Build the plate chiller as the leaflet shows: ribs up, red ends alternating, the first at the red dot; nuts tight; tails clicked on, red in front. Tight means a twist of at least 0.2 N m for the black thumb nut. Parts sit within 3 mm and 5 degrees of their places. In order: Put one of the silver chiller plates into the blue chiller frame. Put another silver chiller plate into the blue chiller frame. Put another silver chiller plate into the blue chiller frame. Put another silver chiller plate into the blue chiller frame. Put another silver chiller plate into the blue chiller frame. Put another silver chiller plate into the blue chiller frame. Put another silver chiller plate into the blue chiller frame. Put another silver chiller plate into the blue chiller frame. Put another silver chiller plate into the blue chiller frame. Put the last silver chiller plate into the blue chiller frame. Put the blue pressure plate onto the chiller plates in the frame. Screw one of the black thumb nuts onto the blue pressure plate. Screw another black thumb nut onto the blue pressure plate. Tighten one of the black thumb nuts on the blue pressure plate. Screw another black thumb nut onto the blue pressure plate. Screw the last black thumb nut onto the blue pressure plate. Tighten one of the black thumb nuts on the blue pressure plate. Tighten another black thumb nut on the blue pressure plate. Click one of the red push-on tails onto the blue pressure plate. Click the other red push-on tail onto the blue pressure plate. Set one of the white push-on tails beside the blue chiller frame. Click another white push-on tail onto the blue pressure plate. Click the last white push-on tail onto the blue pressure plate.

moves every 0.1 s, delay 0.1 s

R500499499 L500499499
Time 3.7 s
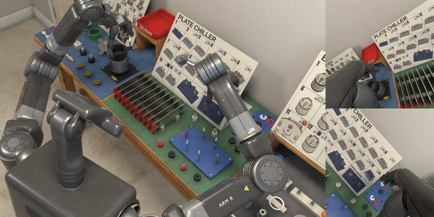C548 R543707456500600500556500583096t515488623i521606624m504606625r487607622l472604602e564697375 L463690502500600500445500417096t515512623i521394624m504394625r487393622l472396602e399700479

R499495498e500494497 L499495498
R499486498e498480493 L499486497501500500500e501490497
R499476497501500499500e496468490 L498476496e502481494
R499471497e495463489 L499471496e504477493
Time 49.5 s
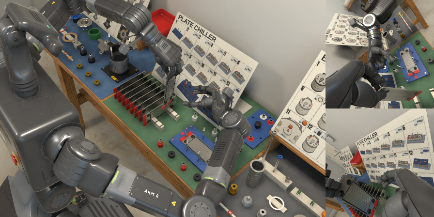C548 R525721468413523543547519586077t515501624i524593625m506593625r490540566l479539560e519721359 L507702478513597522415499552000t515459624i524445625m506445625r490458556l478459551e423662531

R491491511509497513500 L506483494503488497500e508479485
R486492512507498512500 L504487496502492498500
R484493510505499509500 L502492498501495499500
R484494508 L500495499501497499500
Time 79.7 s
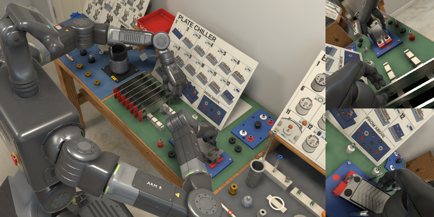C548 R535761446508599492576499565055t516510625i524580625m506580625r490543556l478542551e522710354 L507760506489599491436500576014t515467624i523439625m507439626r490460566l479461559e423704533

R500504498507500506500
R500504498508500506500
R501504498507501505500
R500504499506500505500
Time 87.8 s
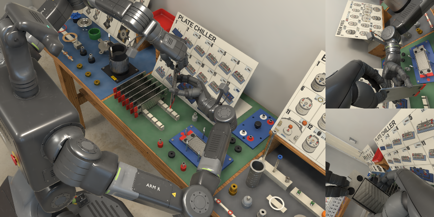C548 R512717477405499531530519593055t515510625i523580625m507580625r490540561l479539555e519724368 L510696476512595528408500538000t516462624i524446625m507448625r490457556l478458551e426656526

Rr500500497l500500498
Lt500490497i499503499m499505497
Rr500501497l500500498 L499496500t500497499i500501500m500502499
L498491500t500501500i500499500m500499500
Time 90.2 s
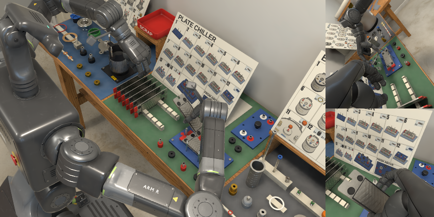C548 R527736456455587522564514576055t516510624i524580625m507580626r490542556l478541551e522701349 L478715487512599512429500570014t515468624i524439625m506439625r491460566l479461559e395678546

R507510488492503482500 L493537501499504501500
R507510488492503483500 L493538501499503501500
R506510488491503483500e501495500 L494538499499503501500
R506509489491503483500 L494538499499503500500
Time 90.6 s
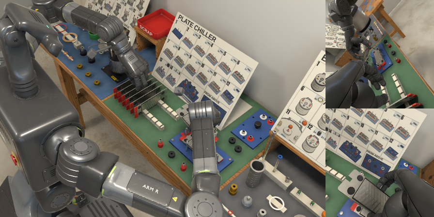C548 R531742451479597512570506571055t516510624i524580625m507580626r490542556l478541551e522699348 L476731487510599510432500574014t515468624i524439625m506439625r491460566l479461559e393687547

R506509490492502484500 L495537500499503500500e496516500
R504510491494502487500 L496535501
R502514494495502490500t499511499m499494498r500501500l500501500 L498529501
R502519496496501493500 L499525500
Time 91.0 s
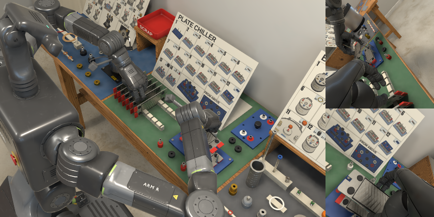C548 R534747447499600503573499569055t516510624i524580625m506579626r490542556l478541551e522700349 L475746488510599509434500575014t515468624i524439625m506439625r491460566l479461559e392693547

R500518498498500496500 L499517500
R500513499 L499510500500501500500
R499507499 L499505500
R499503499 L500502500
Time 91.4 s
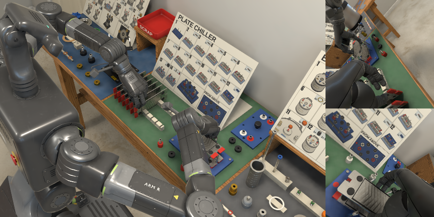C548 R535753446502600501573498569055t515510624i524580625m506579625r490543556l478542551e522703349 L475751488510599509435500576014t515468624i524439625m506439625r491460566l479461559e392696547

hold
hold
hold
hold
hold
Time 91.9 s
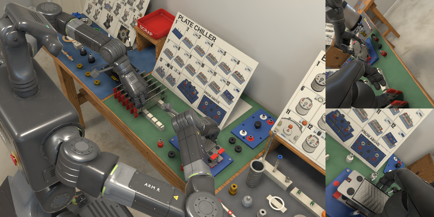C548 R535754446502600501573498569055t515510624i524580625m506579625r490543556l478542551e522703349 L475752488510599509435500576014t515468624i524439625m506439625r491460566l479461559e392696547

hold
R499497500
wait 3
R500499500501501500500 L499501499
R500500499502501500500 L499503499
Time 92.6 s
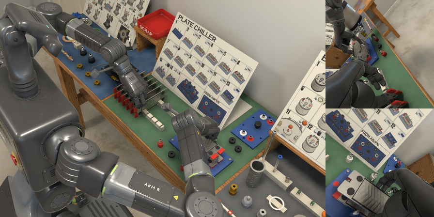C548 R535754446502600502573497568055t515510624i524580625m506579625r490543556l478542551e522703349 L475752488511599509435500576014t515468624i524439625m506439625r491460566l479461559e392696547

R501501499 L499504499
R501501500 L500504500
R500501501 L500504500
R498500501 L500503500
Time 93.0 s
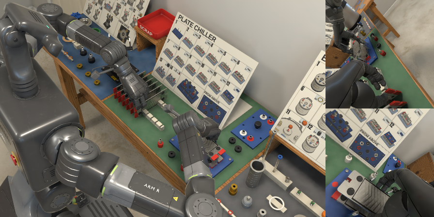C548 R536755446502600503573497568055t515510624i524580625m506579625r490543556l478542551e521703349 L475754488510599509435500576014t515468624i524439625m506439625r491460566l479461559e392698546

R497500500 L499503499
R496500499 L499503500
R498500497 L499503500
R500500497 L500503501
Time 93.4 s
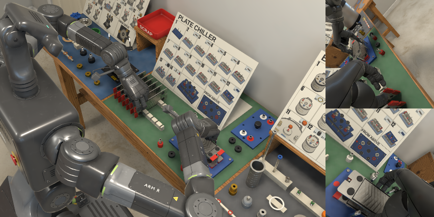C548 R535755446502600503573496568055t515510624i524580625m506580625r490543556l478542551e521704348 L475756488510599509435500576014t515468624i524439625m506439625r491460566l479461559e392698546

R501501499 L500504500
R501502500 L500504500
R500505501 L499503500
R498509500 L499503500
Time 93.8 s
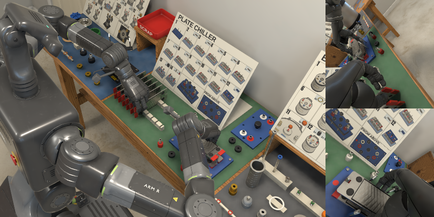C548 R536757446502600503573497568055t515510624i524580625m506579625r490543556l478542551e521704348 L476758488510599509435500576014t515468624i524439625m506439625r491460566l479461559e393699546

R498512500 L499503500
R499512500 L499503500
R499511500 L499502500
R500508500500500500500t500512499i500495499m500494499 L499502500
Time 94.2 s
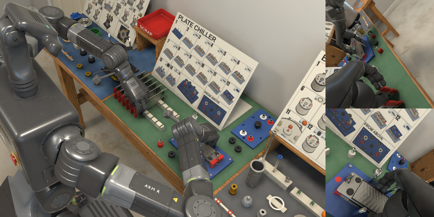C548 R535762446502600503573496568043t515518624i523576625m506574624r490543556l478542551e521707349 L476759488510599509435500576014t515468624i524439625m506439625r491460566l479461559e393700546

R499506500t500507499i500495499m501496500
R499499500t500505500i500496500r500500501l501499501 L500499500
Rt501506500 L500499500t501501500
hold
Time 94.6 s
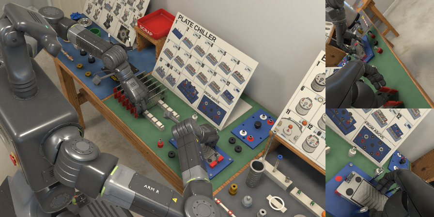C548 R535763446501600503573497568038t515519624i523572625m507571624r490543557l478541552e521707349 L476759488510599509435500576014t515468624i524439625m506439625r491460566l479461559e393700546

Rt501506499i500499500m500499500
Rt501507499i500499500r499500499l500500499
hold
Rt501504500i500502500m500502501r499500500l500500501 L500500500
Rt500495501i500509501m500511502r500500503l500500503 L501502501
Rt500487500i500516500m500518501r501497506l501498507
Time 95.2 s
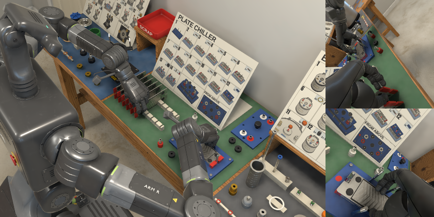C548 R535762446502600503573497568039t515519624i523574625m507573625r489542557l478541552e521707349 L476760488510599509435500576014t515468624i524439625m506439625r491460566l479461559e393701546

Rt500485500i500516500m500517500r501498507l500499504 L500501500
Rt500485500m500511500
Rt500493500r500500504l500500502
Rt500499500m500501500
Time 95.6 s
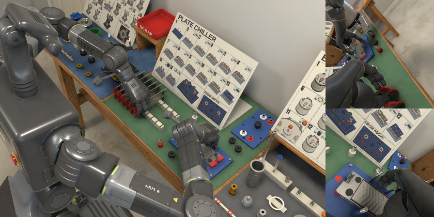C548 R535763446502600503573497568072t515503624i523589625m507590625r490540564l478540557e521707349 L476760488510599509435500576014t515468624i524439625m506439625r491460566l479461559e393701546

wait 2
Rl501500501
hold
Rl500499501
R499500500
Lt500501501
R499499500
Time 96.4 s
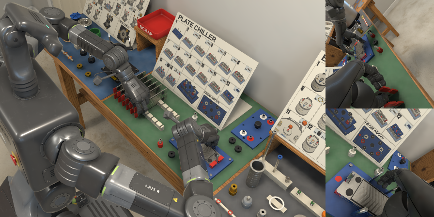C548 R535763446502600503573497568071t515504624i523589625m507589625r490540566l478539560e521707349 L476760488510599509435500576014t515468624i524439625m506439625r491460566l479461559e393701546

hold
R499495499t500497500i500503500m500503500 Lt500495500i500503501m500503501
R499485499 L498499501t500493499i500504500m500504500
R499472500501500500500 Lt500493499i500505500m500505500
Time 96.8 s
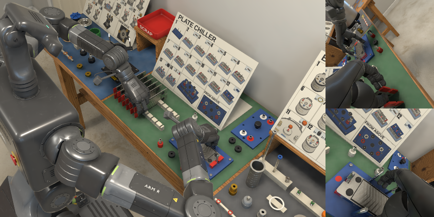C548 R535762446501600503573497568073t515503624i523591625m507591625r490540566l478539560e521706348 L476760488510599509435500576011t515466625i524440626m506440625r491460566l479461559e393701546

R499460502502499502500 Lt500494500i500506500m500506500
R498459503504498506500 Lt500500499i500505500m500505500
R497468505507497510500 L499499500t500501500i500506500m500505500
R496480506509496512500 Lt500495498i499503499m500502499
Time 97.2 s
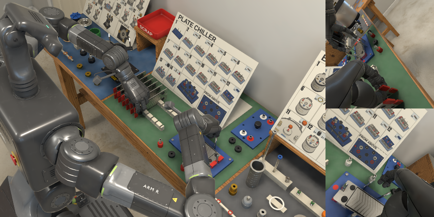C548 R535747447496600507572498569076t515501624i523592625m507592625r490540566l478539560e521701346 L476760488510599509435500576002t515463625i524446626m507446626r491460566l479461559e393701546

R496487506510496513500 Lt501488497i499503498m500502498r500500498l500500498
R496488507511496513500 Lt502482494i498504497m499503497r500500497
R496488507511496513500 Lt502484495i498506497m499505497l501500497
R496488507510496514500 L499495500t501487495r500500497l501499497
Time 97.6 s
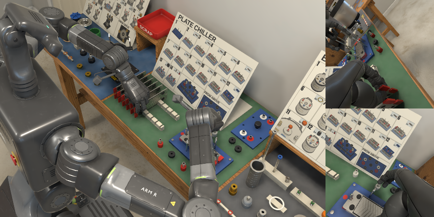C548 R533742450477595521568501573076t515501624i523592625m507592625r490540566l478539560e520700343 L476760488510599509435500576000t515460624i524446626m506445625r491460564l479461558e393701546

R496488506510496514500e498499495 L500485501t501488496m500507497r500500497
R496489506511495513500e499498498 L502474502l500500498
R496489506511496513500 L505466504499500501500r499500497l500500498
R496488507510496513500 L507462507497500503500
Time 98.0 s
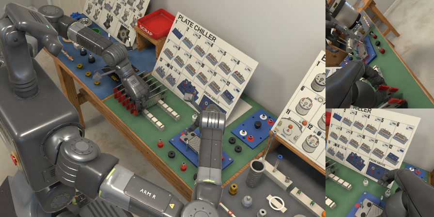C548 R531737454458585532563502578076t515501624i523592625m507592625r490540566l478539560e519700342 L477753489510599509435500576000t515460624i523446625m507446625r491460561l479460555e393697546

R495488507510496513500 L512459511496500505500r500499497l500499498
R495489507511496513500 L515458513495500507500
R495490508511496514500 L518459515494500507500
R495489509510495514500 L520459517493500508500t502487495r499499498l500499498e519484496
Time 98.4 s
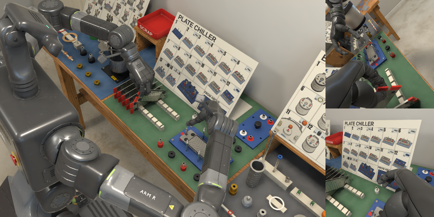C548 R529732457441570541558502581076t515501624i523592625m507592625r490540566l478539560e519704343 L482737493502600502435500576000t514461624i523447625m507446625r491459558l479460553e398691546

R495489509510495513500 L520457519492500508500e523482494
R495489508510496513500 L520454514492499508500
R495490507510496513500 L519455502493495508500r500498499
R495490507511496514500 L521457489493490507500
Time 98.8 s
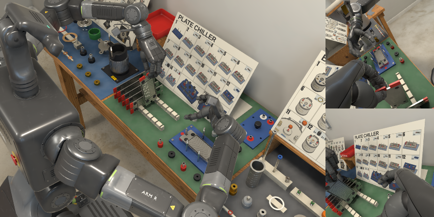C548 R527727461426551545552500585076t515501624i523592625m507592625r490540566l478539560e519710347 L490720499491599491434501575000t515461624i523447625m507446625r490459556l478459551e409683543

R495491507511496514500 L523464478494485506500
R495490508510496513500 L525470471495482504500e520479488
R495489509510495513500 L526473469496481503500e519478487
R495489509510496513500 L524476471496482502500e519478486
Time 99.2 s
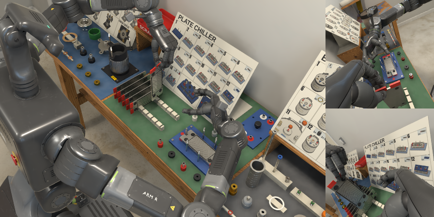C548 R525723464416529546547497588076t515501624i523592625m507592625r490540566l478539560e518717352 L500706489486597480419501559000t515461624i523447625m507446625r490457556l478459551e418675538

R494491510510496514500 L522479473496483502500e518482486
R492490510510496513500e492526519 L518481477497486501500
R488491511509496511500e490529519 L511487484498491501500
R485492511507497509500e490525516 L506490491499494500500
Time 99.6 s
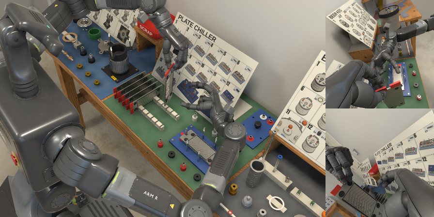C548 R522718468410505543543492590076t515501624i523592625m507592625r490540566l478539560e516727359 L510698478488595473408500540000t515461624i523446625m507446625r490457556l478459551e424668532

R484495509e492517511 L502494496499496500500
R487497506502499502500e493511506 L500495499
R491498504e495507504 L499497499
R494499502e497506503
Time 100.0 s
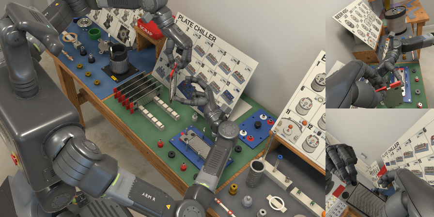C548 R517716471409497541541490591076t515501624i523592625m507592625r490540566l478539560e513733363 L511696477489595471407500536000t515461624i523446625m507446625r490457556l478459551e424667532

R497499501 Li499505498
hold
hold
hold
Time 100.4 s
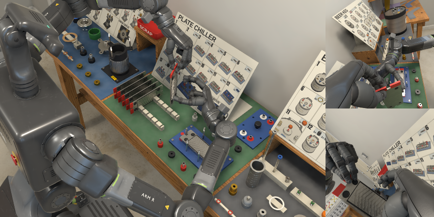C548 R516716471409497541541490591076t515501624i523592625m507592625r490540566l478539560e512733363 L511696476489595471407500536000t515461624i523446625m507446625r490457556l478459551e425667532

R495498501499500500500t500504500i500496500m500496500
R491498502498500500500i500498500m500498500
R489497503497500501500t500509500i500495500m500496500r500500498l501501498
R490497503497499501500t500501500i500499500m500499500r499500500l501500500
